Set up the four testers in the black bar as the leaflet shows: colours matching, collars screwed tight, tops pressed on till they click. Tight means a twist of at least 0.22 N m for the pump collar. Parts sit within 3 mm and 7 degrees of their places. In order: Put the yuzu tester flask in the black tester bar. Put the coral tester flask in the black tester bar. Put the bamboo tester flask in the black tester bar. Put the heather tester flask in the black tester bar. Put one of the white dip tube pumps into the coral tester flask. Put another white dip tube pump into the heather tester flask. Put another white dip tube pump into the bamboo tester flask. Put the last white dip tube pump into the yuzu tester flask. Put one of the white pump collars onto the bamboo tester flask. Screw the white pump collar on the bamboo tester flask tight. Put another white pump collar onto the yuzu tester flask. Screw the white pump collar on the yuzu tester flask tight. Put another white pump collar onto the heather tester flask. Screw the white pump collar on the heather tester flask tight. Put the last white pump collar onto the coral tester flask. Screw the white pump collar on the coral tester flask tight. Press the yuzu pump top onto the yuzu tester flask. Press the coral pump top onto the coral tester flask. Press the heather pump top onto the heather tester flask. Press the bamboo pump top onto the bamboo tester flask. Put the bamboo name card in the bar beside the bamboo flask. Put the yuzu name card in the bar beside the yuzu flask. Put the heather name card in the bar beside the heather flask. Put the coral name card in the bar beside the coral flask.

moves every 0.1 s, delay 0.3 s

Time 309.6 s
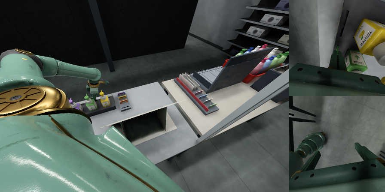C549 R636554167500600500577500436110e610518232 L406643368470595489534500406003e397544324 E539549

L499505499
L500505500500500499500
L500505500
L500500500
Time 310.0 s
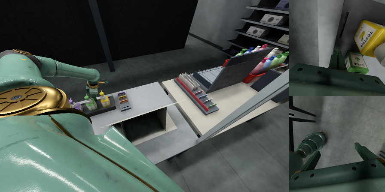C549 R636554167500600500577500436110e611518232 L406645368476597492534500406003e396544323 E539549

hold
hold
hold
hold
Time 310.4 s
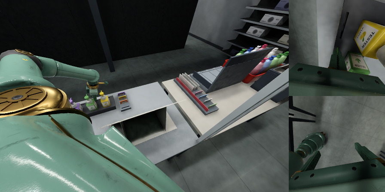C549 R636554167500600500577500436110e610518232 L406646369476597492534500406003e396545324 E539549

hold
L500500499500500500519
hold
hold
hold
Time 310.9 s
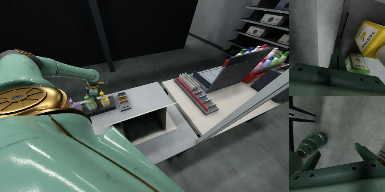C549 R636554167500600500577500436110e610518232 L406646369476597492534500406003e397544323 E539549

L500499500
L500492500
L500481500
L503474503
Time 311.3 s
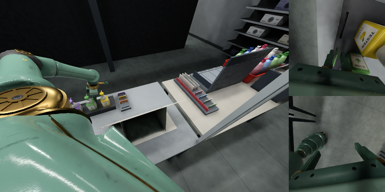C549 R636554167500600500577500436110e610518232 L406646368476597492534500406022e397544323 E539549

L508471506
L516477513
L524487520
L532494525
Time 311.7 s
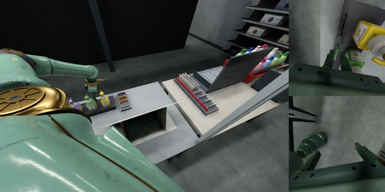C549 R636554167500600500577500436110e611518232 L407637369476597492534500406022e394543320 E539549

L537496528
L542497526
L547497520
L550497510500499500500e530501520
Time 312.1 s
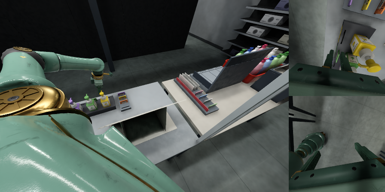C549 R636554167500600500577500436110e610518232 L416632377476597492534500406022e399543325 E539549

L551496502
L548496495
L544498489
L538502488
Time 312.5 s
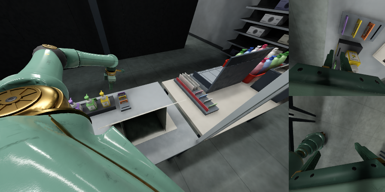C549 R636554167500600500577500436110e610518232 L439631385476597491535500406022e412546336 E539549

L531508491
L521514494
L511518496
L503514498
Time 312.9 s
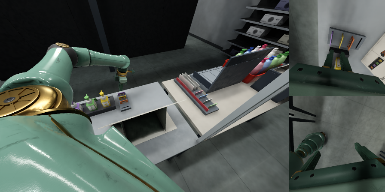C549 R636554167500600500577500436110e610518232 L457631381476597491535500406022e421546340 E539549

hold
L500500500
hold
hold
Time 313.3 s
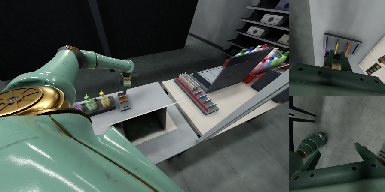C549 R636554167500600500577500436110e610518232 L461637379476597491535500406022e426549342 E539549

L500506500
L500514501
L500521501
L500524500501500500500
L499522500
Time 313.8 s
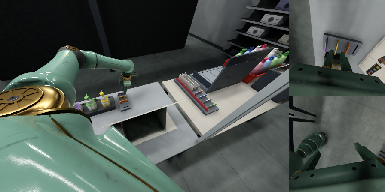C549 R636554167500600500577500436110e610518232 L461637380477597491535500406022e427550342 E539549

L500518500e509507501
L500511500
L500504500
hold
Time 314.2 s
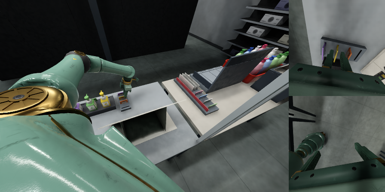C549 R636554167500600500577500436110e610518232 L461647380476597491535500406022e431554343 E539549

hold
hold
hold
L499499500
hold
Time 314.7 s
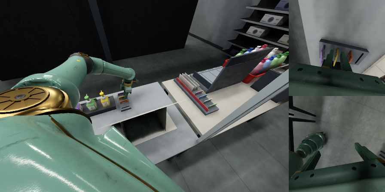C549 R636554167500600500577500436110e610518232 L461651380476597491535500406022e432556343 E539549

hold
L500500499500500500478
hold
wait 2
L499499500
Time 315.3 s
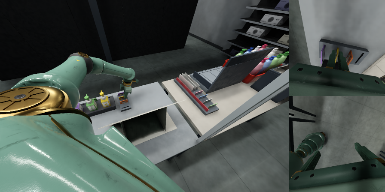C549 R636554167500600500577500436110e610518232 L461651380476597491535500406003e432556343 E539549

L499492500
L500483500
L497475500
L491470500
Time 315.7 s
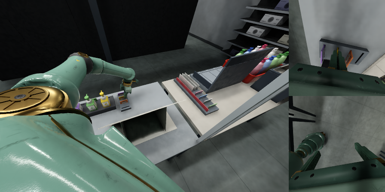C549 R636554167500600500577500436110e610518232 L461651380476597491535500406003e432556343 E539549

L482474499
L473480499
L464485500
L457487500
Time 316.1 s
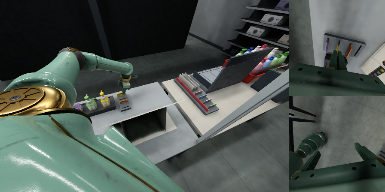C549 R636554167500600500577500436110e610518232 L459640380477597492535501406003e426551342 E539549

L457487499
L461489499
L467495500
L471503500
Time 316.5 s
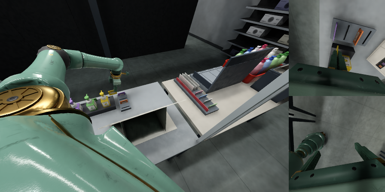C549 R636554167500600500577500436110e610518232 L442633380477597492535500406003e414547337 E539549

L480510500
L489514499
L499515494500501500500
L504513487
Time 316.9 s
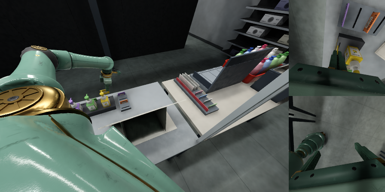C549 R636554167500600500577500436110e610518232 L429632380477597492535500406003e406545332 E539549

L504508488
L502502494
hold
hold
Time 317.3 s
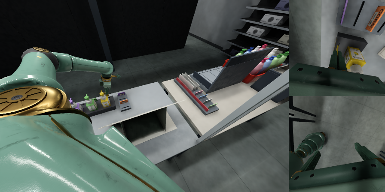C549 R636554167500600500577500436110e610518232 L428639377476597492534500406003e406546331 E539549

hold
L499501500499500501500
L499503501498499503500
L499504502498499505500
L499505502499500505500
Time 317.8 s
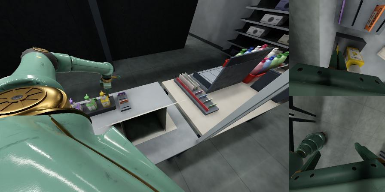C549 R636554167500600500577500436110e610518232 L429639376476597492534500406003e406546331 E539549

L500505500
L500505499500500501500
L500505500
L501503501
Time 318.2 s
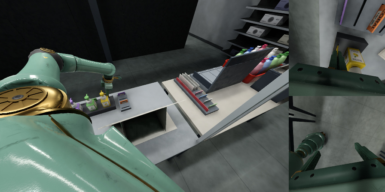C549 R636554167500600500577500436110e610518232 L428640377472595489535499406003e409548333 E539549

L502503501501500498500
L501503500502500496500
L499504499502500494500
L499504499
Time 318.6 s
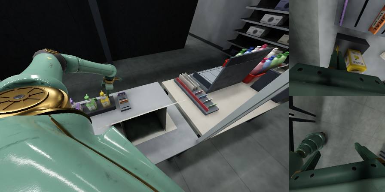C549 R636554167500600500577500436110e610518232 L429643377470595489535500406003e411549334 E539549

L499505499501500498500
L500505500
L499505499
L500500500
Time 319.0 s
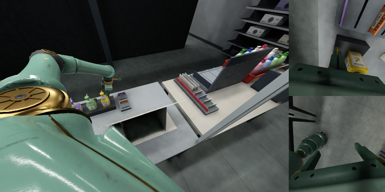C549 R636554167500600500577500436110e611518232 L429644377476597491535500406003e409549333 E539549

hold
hold
hold
hold
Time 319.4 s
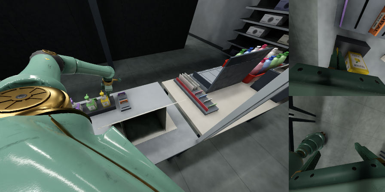C549 R636555167500600500577500436110e610518233 L428645377477597492535501406003e409549333 E539549

hold
L499500500500500500519
hold
hold
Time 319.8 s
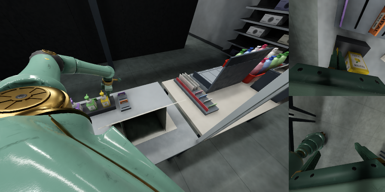C549 R636554167500600500577500436110e610518232 L429645377477597492535500406003e409549333 E539549

L500499499
L500496499
L500485500
L502475501
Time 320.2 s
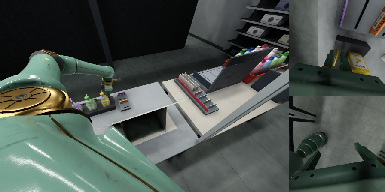C549 R636554167500600500577500436110e610518232 L428645377477597491535500406022e409549333 E539549

L509471504
L517473508499500500500
L528482513
L536491517
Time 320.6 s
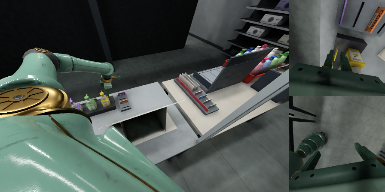C549 R636554167500600500577500436110e611518232 L429638377477597492535500406022e406547332 E539549

L542495520
L542498521
L537503518
L529509513
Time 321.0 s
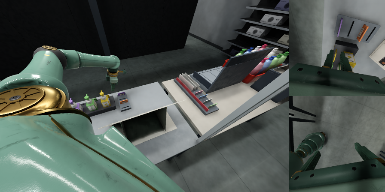C549 R636554167500600500577500436110e610518232 L442631383477597491535499406022e412547335 E539549

L516515508
L507517504e515506504
L501510501
hold
